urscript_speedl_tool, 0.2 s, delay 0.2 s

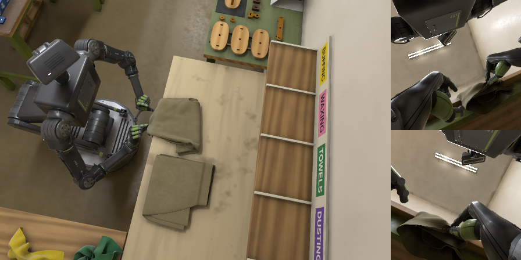R -158 1372 523, 85 -50 19, -52 -85 10, 0, tips 16 40 126, 17 53 126, 7 45 63, -10 43 56, -22 42 51. L -156 1431 656, 67 -54 -51, 57 81 -11, 24, tips 15 -20 124, 15 -74 126, 6 -44 74, -10 -40 66, -21 -39 60. Base. Camera 2102, 6 94 35, 100 -7 0

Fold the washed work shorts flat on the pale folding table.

speedl(in_tool([0.003, -0.023, -0.020, -0.12, 0.04, -0.05]), a=5) # right
rq_move(255) # right
set_thumb([0.000, 0.000, 0.000]) # right
set_index([0.000, 0.000, 0.000]) # right
set_middle([0.000, 0.000, 0.000]) # right
set_ring([0.000, 0.000, 0.000]) # right
set_little([0.000, 0.000, 0.000]) # right
speedl(in_tool([0.000, 0.000, 0.000, 0.00, 0.00, 0.00]), a=5) # left
rq_move(192) # left
set_thumb([0.000, 0.000, 0.000]) # left
set_index([0.000, 0.000, 0.000]) # left
set_middle([0.000, 0.000, 0.000]) # left
set_ring([0.000, 0.000, 0.000]) # left
set_little([0.000, 0.000, 0.000]) # left
set_base([0.000, 0.000, 0.00])
